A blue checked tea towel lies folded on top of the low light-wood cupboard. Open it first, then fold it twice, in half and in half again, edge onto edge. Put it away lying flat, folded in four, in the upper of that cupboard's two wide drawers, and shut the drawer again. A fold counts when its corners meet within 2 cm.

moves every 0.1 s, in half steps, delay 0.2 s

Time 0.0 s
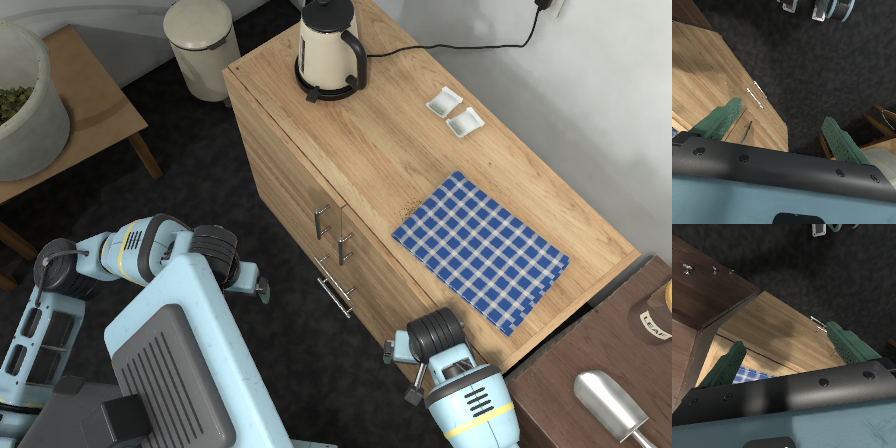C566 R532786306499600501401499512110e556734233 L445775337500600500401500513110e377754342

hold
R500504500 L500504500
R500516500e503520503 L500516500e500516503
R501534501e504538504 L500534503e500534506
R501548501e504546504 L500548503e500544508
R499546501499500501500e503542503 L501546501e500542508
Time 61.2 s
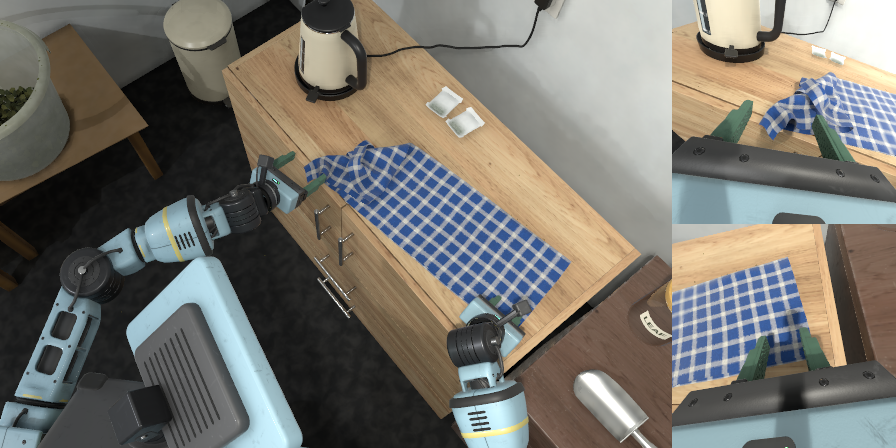C566 R580802337550571550571500430042e562779234 L479799419560540569576500435074e376777347

R503520503 L525522512507500493500
R501518501 L517520509504500496500
R501518501 L511522506
R500522500 L510526505
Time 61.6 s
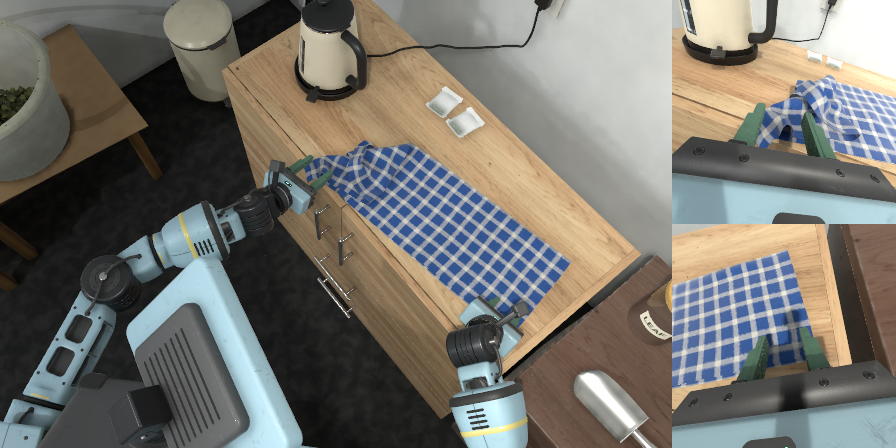C566 R581806337550571550571500430042e562779233 L485804422562533571576500434050e384784345

R500522500 L507526504
R500518500 L506524503
R501510499 L501514501
R500504500
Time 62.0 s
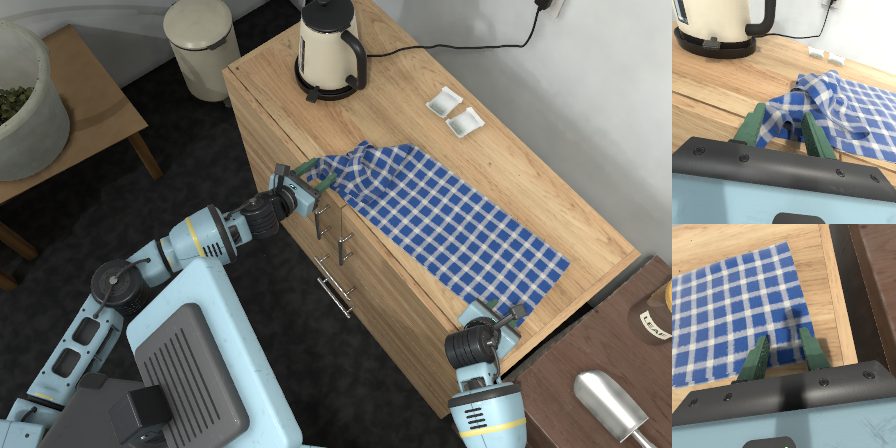C566 R580811337550571551571500430042e562779233 L487809423562533571576500434050e387787344

hold
hold
hold
R500502500 L500502500
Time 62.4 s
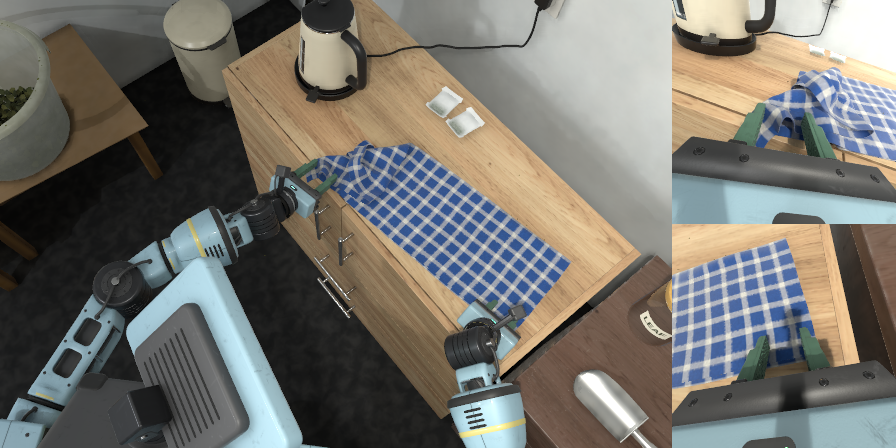C566 R581812337550571550571500430042e562779233 L487810423562533572576501435050e388788343

R500504500 L500504500
R500504500 L500506500
R500504500 L500506500
R501506499500500500494 L500506500501500499492
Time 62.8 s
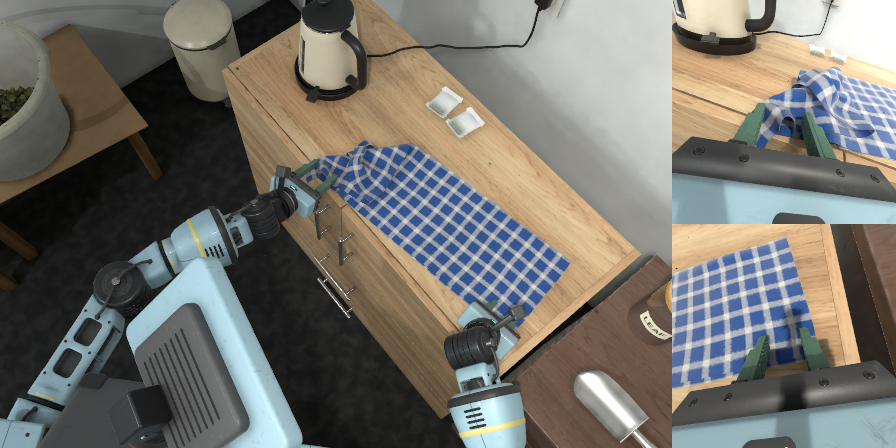C566 R581812337550571551571500430042e562779233 L487811423562533572576501435050e388788343

R501506499 L501506501
R501506501
L501506501499500501503
R500506500499500501496 L500506500499500501496
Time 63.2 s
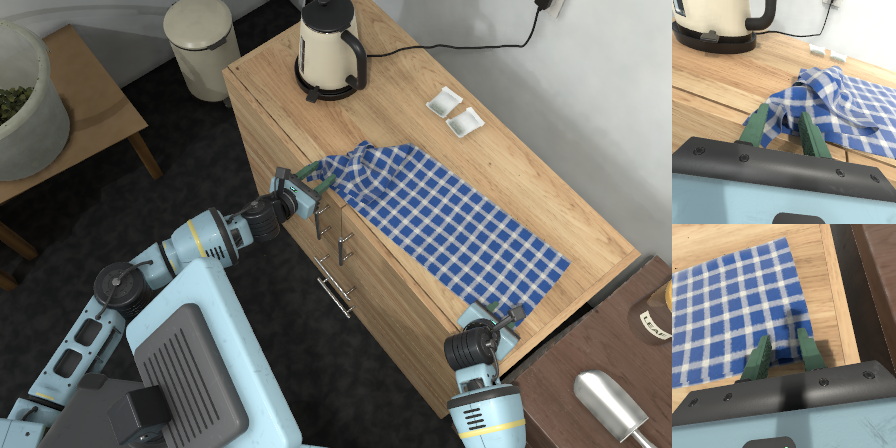C566 R581813337550570551571500430036e562779232 L487812423562532572576500435042e388790343

L500506500
hold
hold
R499506501499500501496 L499506501500500500494
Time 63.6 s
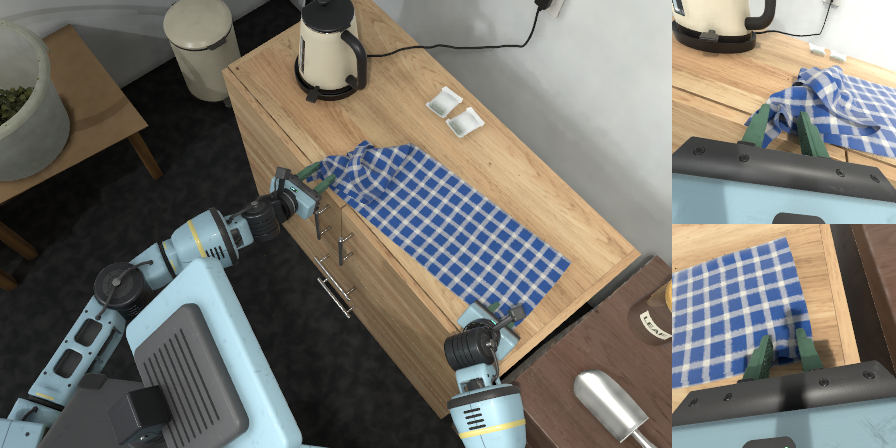C566 R581813337550570551571500430032e562779232 L487812423562532572575500434038e388790343

L500506503
R501506501
hold
R501506501499500501495 L499508501499498501495
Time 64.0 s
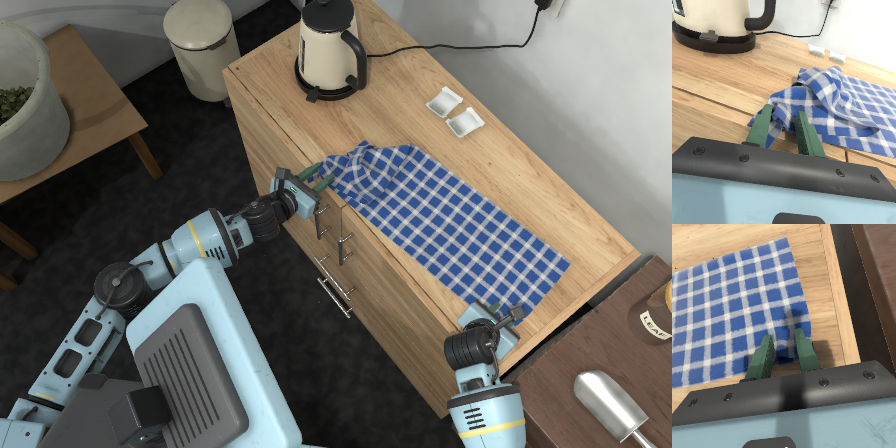C566 R581813337550570551571500430029e562779233 L487812423562531572575500434032e388790343

R500506500
L499506501
hold
R500506500497500500495 L499506501499500501494
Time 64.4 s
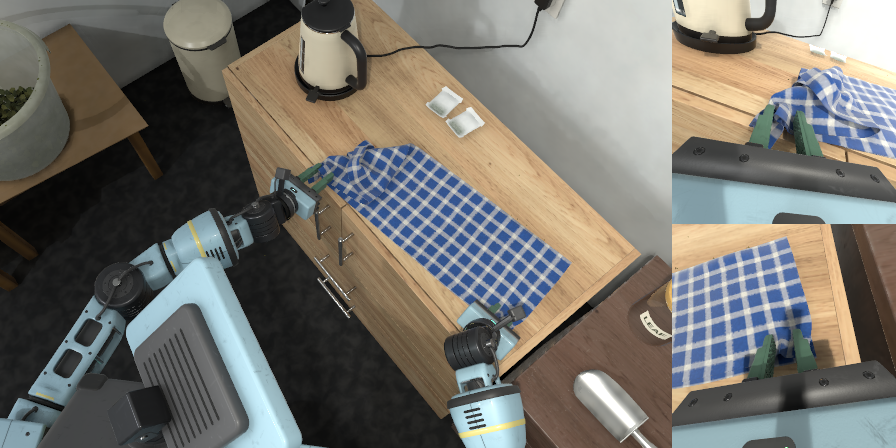C566 R580813337550571551571501430024e562779233 L487812423562531572576500435028e388790343

R501506501
L500506503
hold
R503508500500500500496 L500506503499500501495
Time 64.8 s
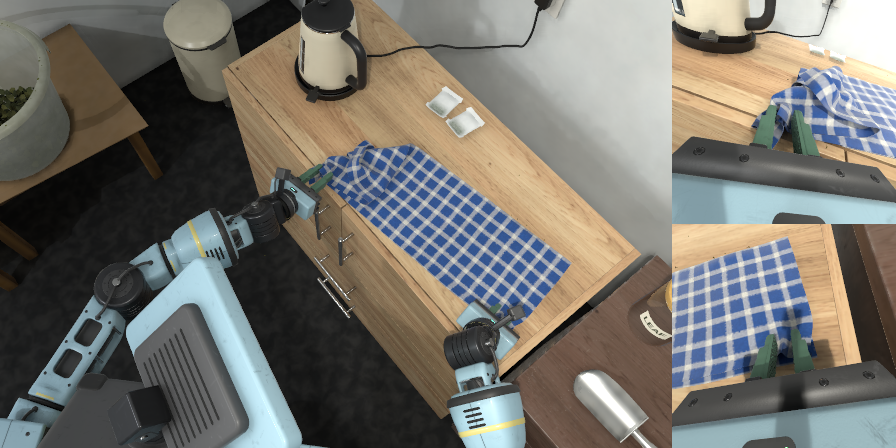C566 R580813338550571550571500430020e562779233 L487812423562531572576500434022e388790343

R501506499 L497506503
hold
hold
R503506497497500500494 L497506503500498503493
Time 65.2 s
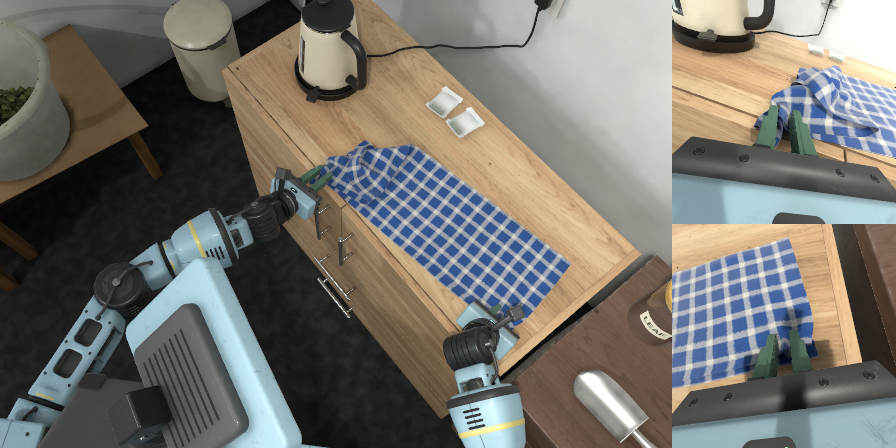C566 R580813338550570551572500430017e562779233 L487812422563532571575500434018e388790343

R504506499
L496506507
hold
R506508497499502501494 L496508507499498501494
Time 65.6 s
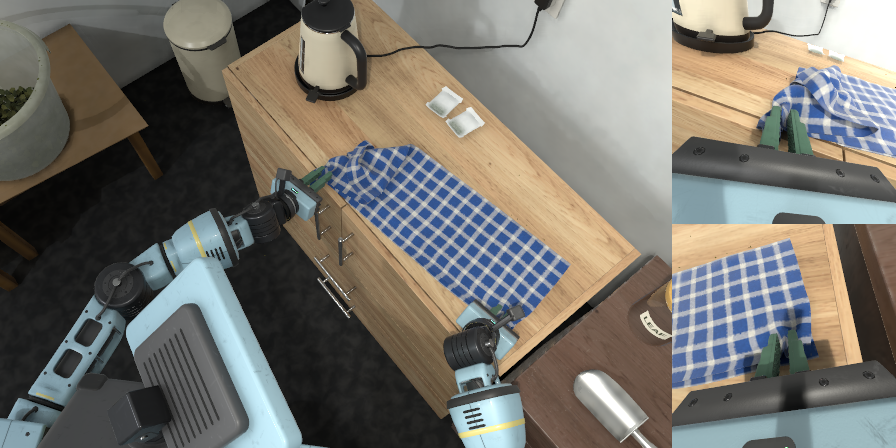C566 R580813338549570551572500430012e562779233 L488812422563532571575500434012e388790343

R503506497499502501494 L494506505499498501494
R506506495
hold
hold
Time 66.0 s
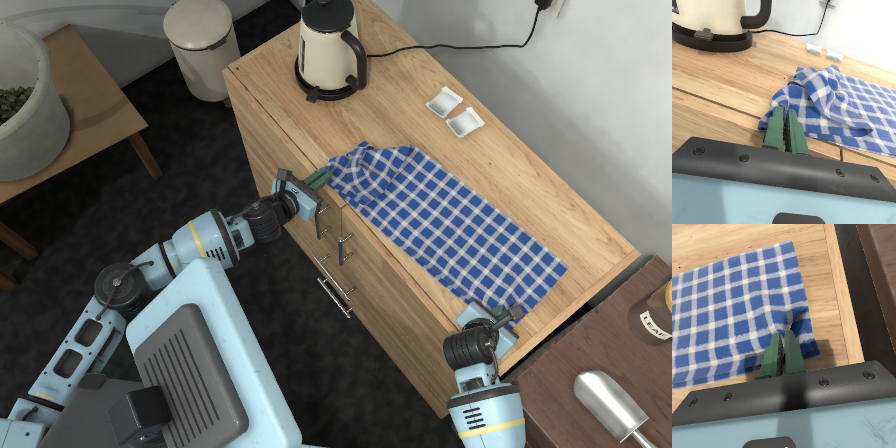C566 R580813338549570552572501430006e562779233 L488812422563532571575500433005e388790343

R507508496496502498490 L491508511500496503490
hold
R509506495 L488506511
hold
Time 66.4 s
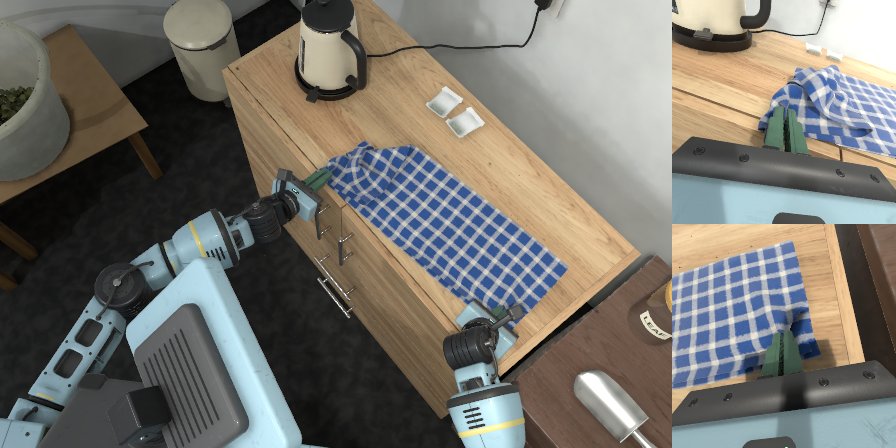C566 R580813338549570552572501430002e562779233 L489812421563532571575500433005e388790343

L488508514
hold
L488506514
hold
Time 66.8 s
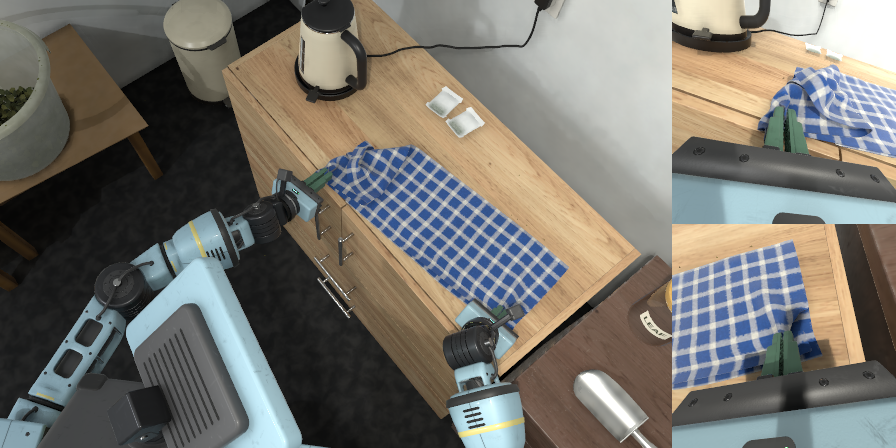C566 R580813338549570551572501430002e562779233 L489812421563532571574499433005e388790343

hold
hold
hold
hold
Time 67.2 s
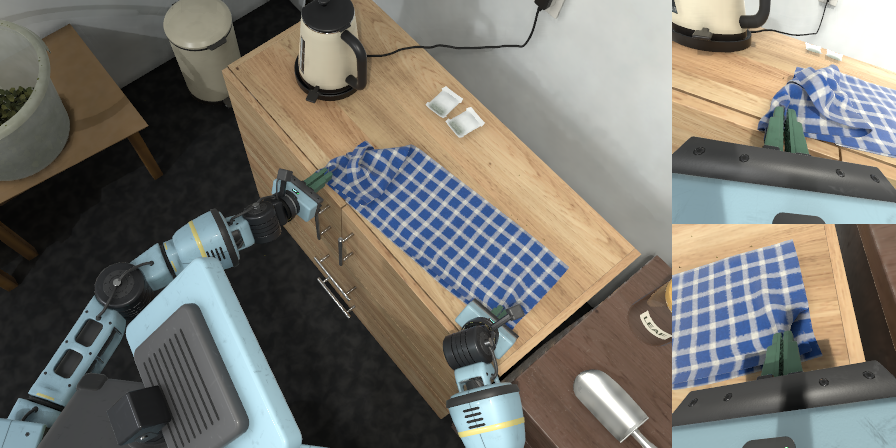C566 R580813338549570551572501430002e562779233 L489812421563532570574500433005e388790343

hold
hold
hold
hold
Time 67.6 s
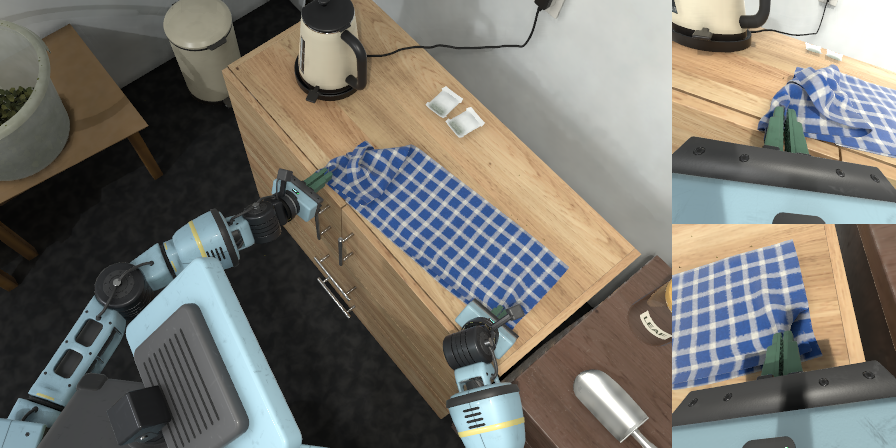C566 R580813338549570551572501430002e562779233 L489812421563532570574500433005e388790343

hold
hold
hold
hold
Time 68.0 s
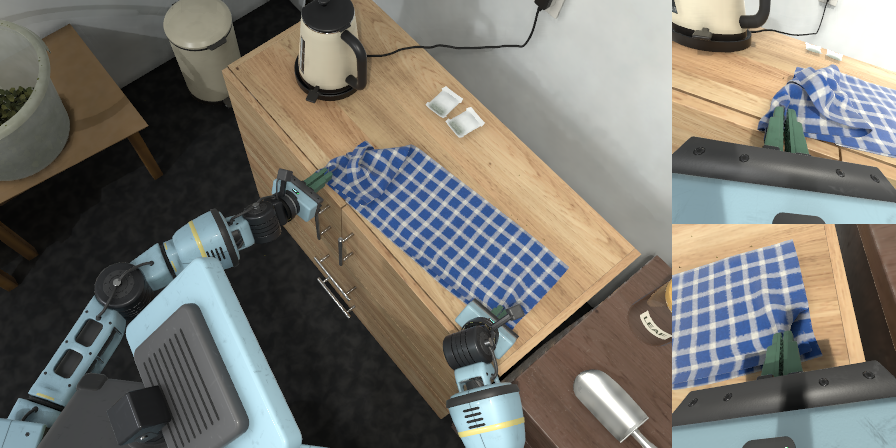C566 R580813338549570551572501430002e562779233 L489812421563532570574500433005e388790343

hold
hold
hold
hold
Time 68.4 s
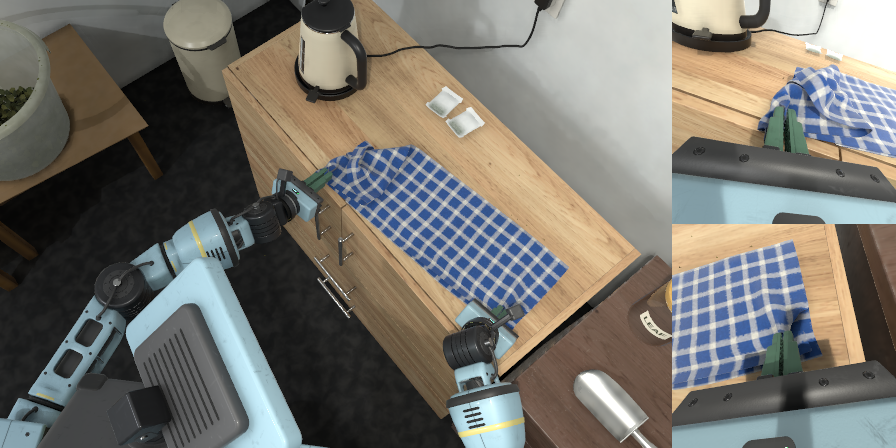C566 R580813338549570551572501430002e562779233 L489812421563532570574500433005e388790343

hold
hold
hold
hold
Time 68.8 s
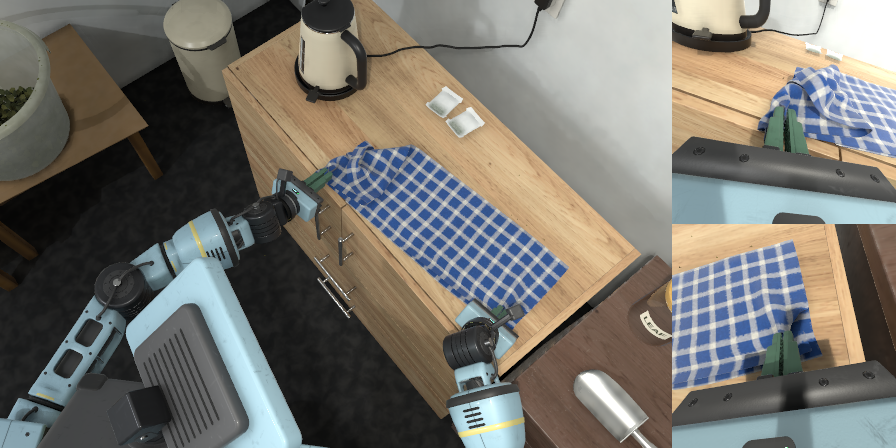C566 R580813338549570551572501430002e562779233 L489812421563532570574500433005e388790343

hold
hold
hold
hold
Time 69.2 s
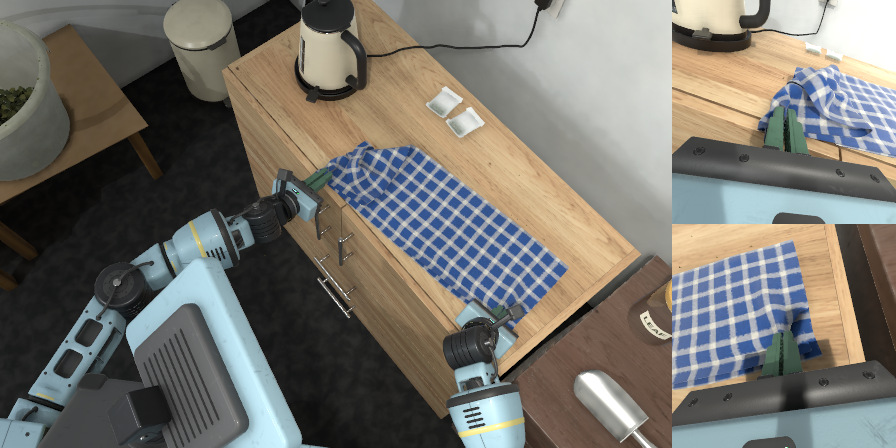C566 R580813338549570551572501430002e562779233 L489812421563532570574500433005e388790343

hold
hold
hold
hold
